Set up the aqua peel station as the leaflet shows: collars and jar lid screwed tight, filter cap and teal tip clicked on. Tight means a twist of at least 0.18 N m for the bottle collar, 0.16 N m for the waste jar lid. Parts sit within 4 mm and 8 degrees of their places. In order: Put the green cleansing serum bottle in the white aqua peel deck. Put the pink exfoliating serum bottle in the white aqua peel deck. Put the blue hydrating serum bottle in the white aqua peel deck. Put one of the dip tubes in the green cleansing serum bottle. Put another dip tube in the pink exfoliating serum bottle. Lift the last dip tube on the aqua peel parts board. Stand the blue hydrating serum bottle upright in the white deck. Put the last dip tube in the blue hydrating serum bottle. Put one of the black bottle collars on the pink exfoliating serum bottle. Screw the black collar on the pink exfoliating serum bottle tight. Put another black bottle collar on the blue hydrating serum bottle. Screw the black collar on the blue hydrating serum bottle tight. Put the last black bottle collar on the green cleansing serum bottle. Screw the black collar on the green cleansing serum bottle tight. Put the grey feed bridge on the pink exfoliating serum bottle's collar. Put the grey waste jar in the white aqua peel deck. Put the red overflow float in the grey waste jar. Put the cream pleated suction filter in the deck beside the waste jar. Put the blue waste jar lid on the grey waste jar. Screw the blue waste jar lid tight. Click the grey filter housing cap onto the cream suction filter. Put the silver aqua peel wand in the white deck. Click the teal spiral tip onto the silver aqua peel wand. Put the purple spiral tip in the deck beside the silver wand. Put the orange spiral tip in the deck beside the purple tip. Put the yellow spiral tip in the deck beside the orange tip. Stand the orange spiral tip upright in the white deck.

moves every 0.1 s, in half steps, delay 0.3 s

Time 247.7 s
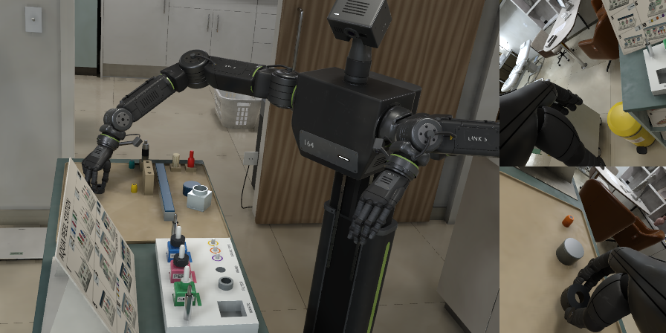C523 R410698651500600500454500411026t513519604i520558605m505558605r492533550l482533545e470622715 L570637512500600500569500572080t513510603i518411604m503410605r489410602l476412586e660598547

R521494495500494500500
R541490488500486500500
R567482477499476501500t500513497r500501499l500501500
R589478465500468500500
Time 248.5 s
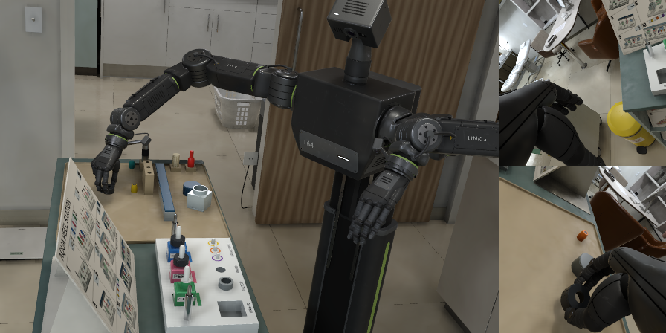C523 R422695646500600500468500405026t512519604i520558605m505558605r492535547l482535543e473621720 L570637512500600500569500572080t513510603i518411604m503410605r489410602l476412586e660598547

R610468424499456499500e482488473
R607468422500456497500e476484461 Le497496500
R604472419501456499500e469482448
R601474416500456500500e466482436
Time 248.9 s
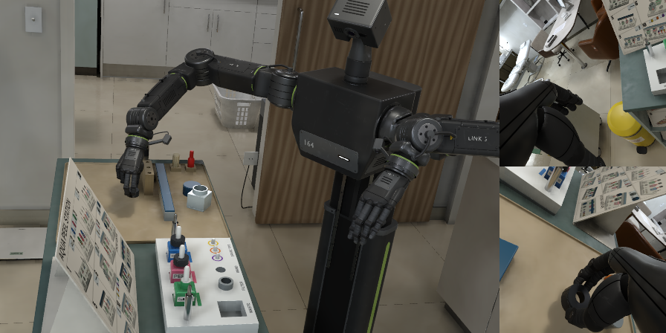C523 R442690634499600500493500400026t512519604i520557605m505558605r492536547l481535543e472621719 L570637512500600500569500572080t513510603i518411604m503410605r489410602l476412586e660598547

R599472412499456499500
R601470408499458499500
R600466405499458499500
R599464403499458499500e471476387
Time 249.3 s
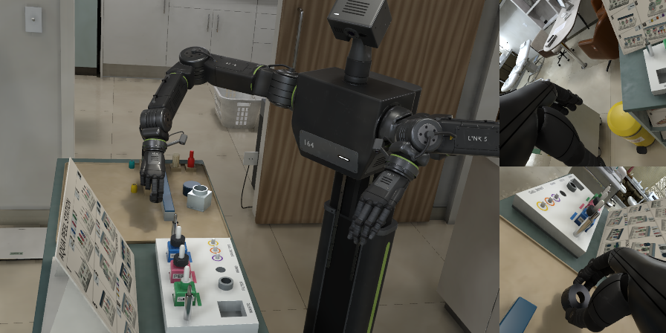C523 R459686619499600500519501402026t512519604i520557605m505558605r492536547l481535543e467617709 L570637512500600500569500572080t513510603i518411604m503410605r489410602l476412586e660597547

R593462398499456499500
R586462394500456500500
R580464392500458500500
R577468392499458499500e502492367
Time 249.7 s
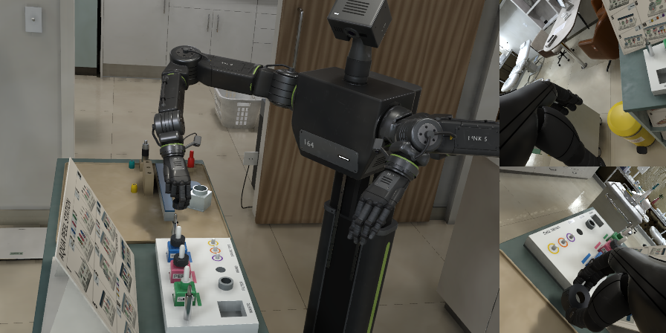C523 R476680602500600500544500410026t512519604i520557605m505558605r492536547l481535543e461613690 L570637512500600500569500572080t513510603i518411604m503410605r489410602l476412586e660598547

R573472396499458499500e512500368
R570474399499458499500e521504370
R565478397497458500500e531514371
R559482394497458500500t503519495e542518371
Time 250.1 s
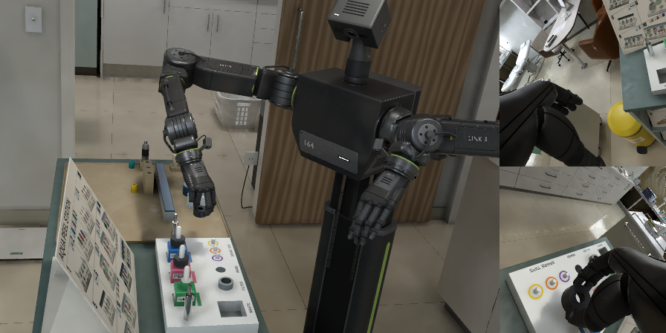C523 R490674583500600501566501425026t512519604i520557605m505558605r492536547l481535543e461612667 L570637512500600500569500572080t513510603i518411604m503410605r489410602l476412586e660598547

R552486396497462500500e552524372
R542488403499466499500e560520381
R532494424499474499500e554520408
R522500447497482500500
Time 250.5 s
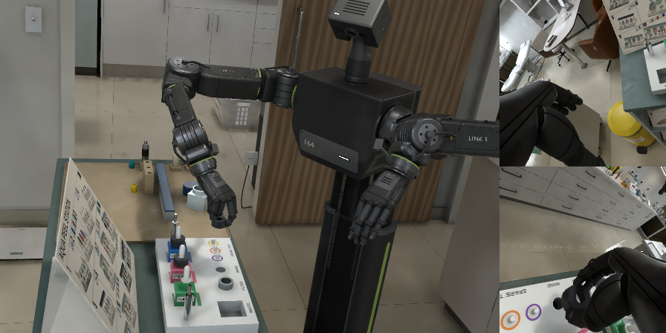C523 R501670564500600501583501444025t512520604i520557605m505558605r492536547l481535543e468614644 L570637512500600500569500572080t513510603i518411604m503410605r489410602l476412586e660598547

R510502471497490500500
R504500490
hold
R500498503499500501500t501513497i499494498m500493498r499501500
